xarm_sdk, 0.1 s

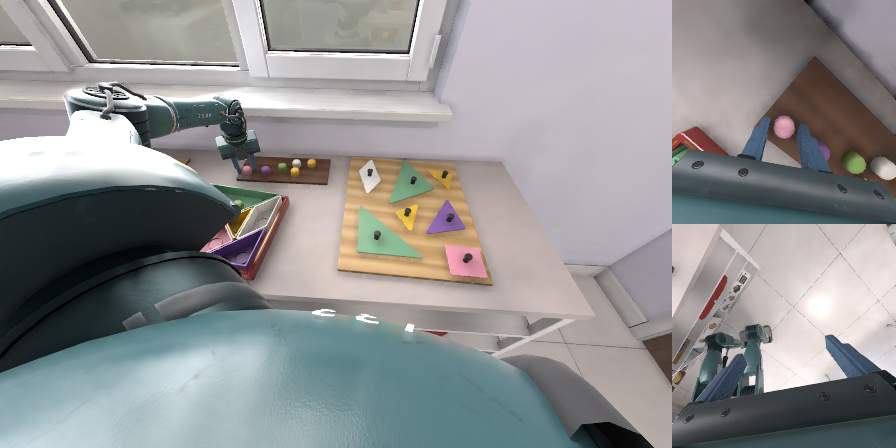R 287 -385 310, 0 0 -100, 0 -100 0, 110. L 401 694 32, 7 16 -98, 90 -44 -1, 38. Base. Head 40 50. Camera 88 49 525, 49 41 -77, 64 -77 0
right.set_servo_cartesian([287.4, -385.2, 309.6, -180.0, 0.0, 0.0])
right.set_gripper_position(850)
left.set_servo_cartesian([400.9, 693.9, 31.6, -179.6, -10.1, 63.8])
left.set_gripper_position(292)
base.move(0.0, 0.0, 0.0)
head.move(39.9, 50.0)

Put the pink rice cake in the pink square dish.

left.set_servo_cartesian([400.9, 693.8, 31.9, -179.6, -10.2, 63.7])
left.set_gripper_position(269)
